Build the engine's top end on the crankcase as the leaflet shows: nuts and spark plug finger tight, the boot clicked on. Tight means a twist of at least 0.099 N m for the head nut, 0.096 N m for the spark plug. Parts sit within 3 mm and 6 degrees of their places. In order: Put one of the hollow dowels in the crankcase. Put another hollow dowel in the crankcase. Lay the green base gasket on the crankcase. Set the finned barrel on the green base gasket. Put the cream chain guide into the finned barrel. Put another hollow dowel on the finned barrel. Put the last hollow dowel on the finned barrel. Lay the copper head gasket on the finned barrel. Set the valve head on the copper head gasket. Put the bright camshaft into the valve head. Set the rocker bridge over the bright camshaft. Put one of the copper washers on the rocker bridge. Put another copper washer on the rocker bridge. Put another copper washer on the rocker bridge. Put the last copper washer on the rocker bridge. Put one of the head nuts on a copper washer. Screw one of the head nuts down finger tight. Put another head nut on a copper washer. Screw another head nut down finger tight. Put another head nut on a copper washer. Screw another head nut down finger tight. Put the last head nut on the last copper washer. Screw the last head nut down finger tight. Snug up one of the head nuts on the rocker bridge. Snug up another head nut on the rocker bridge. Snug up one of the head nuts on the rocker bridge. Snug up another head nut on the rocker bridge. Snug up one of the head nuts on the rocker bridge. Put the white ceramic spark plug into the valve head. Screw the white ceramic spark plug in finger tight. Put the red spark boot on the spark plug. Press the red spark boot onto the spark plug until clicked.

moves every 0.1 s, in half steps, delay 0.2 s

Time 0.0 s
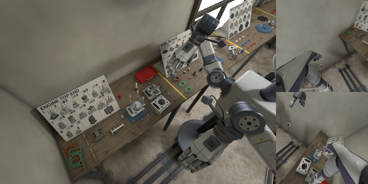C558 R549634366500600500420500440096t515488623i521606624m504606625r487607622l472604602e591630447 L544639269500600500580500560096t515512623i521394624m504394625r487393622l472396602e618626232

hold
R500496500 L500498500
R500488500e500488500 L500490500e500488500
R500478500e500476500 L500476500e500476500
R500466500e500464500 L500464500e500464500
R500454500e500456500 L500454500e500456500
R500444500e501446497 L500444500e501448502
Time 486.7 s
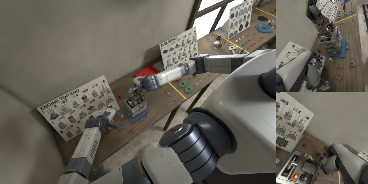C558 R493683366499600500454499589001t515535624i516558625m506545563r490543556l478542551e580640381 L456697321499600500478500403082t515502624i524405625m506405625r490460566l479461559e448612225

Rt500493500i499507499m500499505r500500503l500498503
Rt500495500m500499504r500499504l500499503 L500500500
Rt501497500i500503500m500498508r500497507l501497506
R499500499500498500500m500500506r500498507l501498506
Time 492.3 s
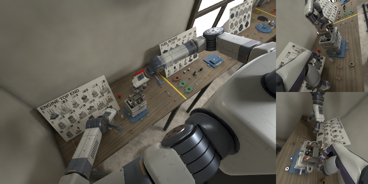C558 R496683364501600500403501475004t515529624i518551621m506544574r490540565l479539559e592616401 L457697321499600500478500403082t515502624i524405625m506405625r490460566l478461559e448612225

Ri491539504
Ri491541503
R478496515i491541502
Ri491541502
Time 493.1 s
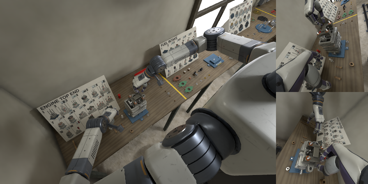C558 R496683364500600500403500474011t515529624i515566626m506544574r490540566l479539560e592615401 L457696321499600500478500403082t515502624i524405625m506405625r490460566l478461559e448612225

Rt500501500i501509499
Ri501500499
Ri501490499
Ri500492499
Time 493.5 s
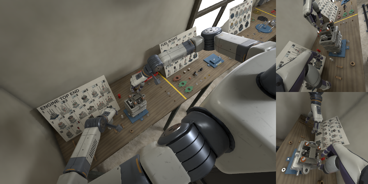C558 R493683366500600500403500475012t514533625i514575627m506544574r490540566l479539560e591615401 L456697321500600500478500403082t515502624i524405625m506405625r490460566l478461559e448612225

Ri500494500
Ri499495500
Ri500495500
Ri500494500
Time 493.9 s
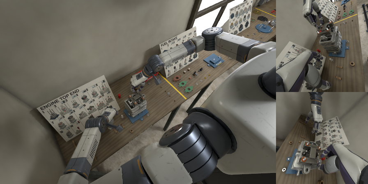C558 R493683366500600500403500475009t515533625i515570625m506544574r490540566l479539560e591615401 L456697321500600500478500403082t515502624i524405625m506405625r490460566l478461559e448612225

Ri500494500
Ri500494500
Ri501493500
Rt501506498i501494498r500500499
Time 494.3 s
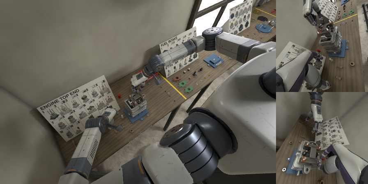C558 R493683366500600500403500475005t515533625i515563626m506544574r490540566l479539560e591615401 L456697321499600500478500403082t515502624i524405625m506405625r490460566l478461559e448612225

Rt501514495i502488495m500500497r500500497l500500498
Rt502521492i503482491l501500497
Ri503481492m500500497r500500497
Rt503518494m500500497r500500497l501501497
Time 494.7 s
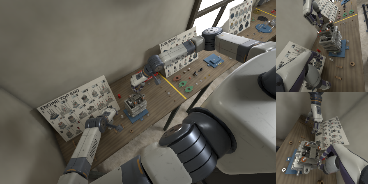C558 R493683366500600500403500475003t515534624i516560626m506544573r490540565l479539559e591615401 L456697321500600500478500403082t515502624i524405625m506405625r490460566l478461559e448612225

Rm500500497r500500497
Ri503482493m500500497r500500497l500500498
Rt505515494m500500497r500500497l500500498
hold
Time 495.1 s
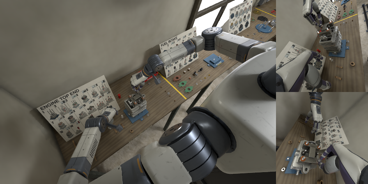C558 R493683367500600501403500475000t513538623i516558625m506544569r490540561l480540555e591615401 L456697321500600500478500403082t515502624i524405625m506405625r490460566l478461559e448612225

Rt503511496i502487495
Rt501503499i501496499m500500501r500500501l500500501
Rt500499500i500501500
Rt500497500i500503500
Rt500496500i499504500
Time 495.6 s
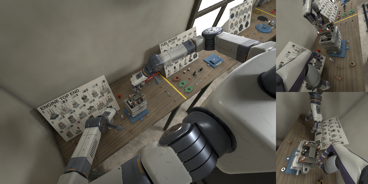C558 R493683367500600501403500475000t513538623i516558625m507544567r490540558l479540553e591615401 L456697321500600500478500403082t515502624i524405625m506405625r490460566l478461559e448612225

Ri500503500
Rt501498500
Rt501498500m500500501r500500501l500500501
R500500500500506500500t501497501m500499503r500500503l500500502
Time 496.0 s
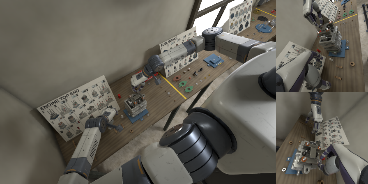C558 R493683366500600500403500475006t513533623i515563625m507544568r490540560l479540554e591615401 L456697321500600500478500403082t515502624i524405625m506405625r490460566l478461559e448612225

R500502500500530500500t501497501i499501500m500499504r500500504l500499503
R501502499500556500500t501497501m500499504
R501500499500572500500r500500502l500500502e503546480
R499498499501568501500t501499500i500501500m500500502r500500502l500500502
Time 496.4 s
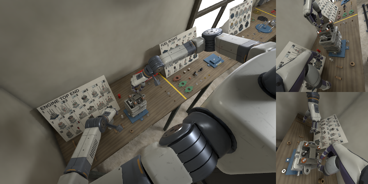C558 R493683366500600500401500486009t514530624i515564625m507543571r490540563l479539557e592616401 L456697321500600500478500403082t515502624i524405625m506405625r490460566l478461559e448612225

R497498500501546501500
hold
Rr500500501
hold
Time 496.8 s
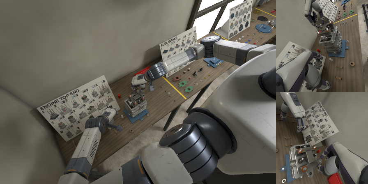C558 R493683366500600500403500524011t515529624i515565625m507543573r490540565l479539559e592624397 L456697321500600500478500403082t515502624i524405625m506405625r490460566l478461559e448612225

Rt500501500i500499500
Rt500504500i500495500
hold
Rt500504500i500495500
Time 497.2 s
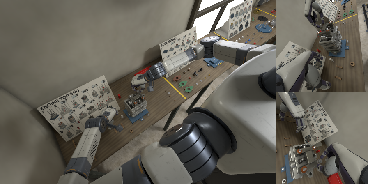C558 R493683366500600500403500524010t515529624i515565625m507543574r490540566l479539559e592625397 L456697321500600500478500403082t515502624i524405625m506405625r490460566l478461559e448612225

Rt500504500i501495500
Ri501495500m499500501
Rt500501500i500499500
Rt501505498i501493497m500501500r500500499
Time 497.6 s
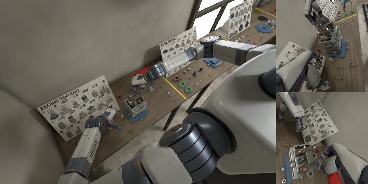C558 R493683366500600500403500524003t515534624i516560626m507543574r490540566l479539559e592625397 L456697321500600500478500403082t515502624i524405625m506405625r490460566l478461559e448612225

Rt501512496i502487495m500500497r500500497l500501498
Rt502516494i503482493l501500497
Ri503483494m500500497r500500497l501501497
Rm500500497r500500497l501500498
Rt501515495m500500497r500500497l500500498
Rm500500497r500500497l500500498
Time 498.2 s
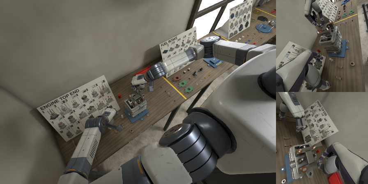C558 R493683366500600500403500524000t515535624i516558625m506544571r490540562l479540556e592625397 L456697321500600500478500403082t515502624i524405625m506405625r490460566l478461559e448612225

hold
R500498497m500500497r500501497l500501498
hold
Rm500500497l500501498
Rm500500497r499501498
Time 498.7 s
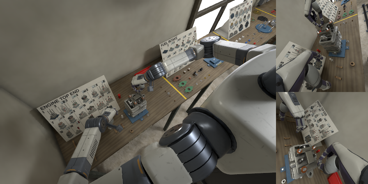C558 R493683366500600500403500524001t515535624i517558626m506544568r490540559l479540554e592625397 L456697321500600500478500403082t515502624i524405625m506405625r490460566l478461559e448612225

hold
Rt508514495m500501498l500501499
hold
hold
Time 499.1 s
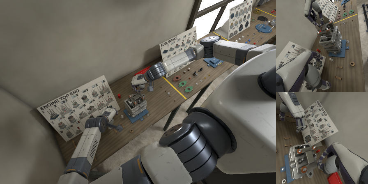C558 R493683366500600500403500524001t516535624i516558626m506544563r490541556l479541551e592625397 L456697321500600500478500403082t515502624i524405625m506405625r490460566l478461559e448612225

hold
Rt505514495
hold
Rt504514495
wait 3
Rt505500499
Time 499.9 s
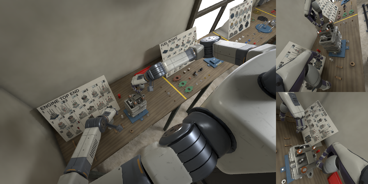C558 R493683366500600500403500524000t525540622i517557625m506545563r490541556l478542551e591625397 L456697321500600500478500403082t515502624i524405625m506405625r490460566l478461559e448612225

Rt504497501
Rt505502499i501491497
Rt500498501i501495498
Rt497486504i499503500
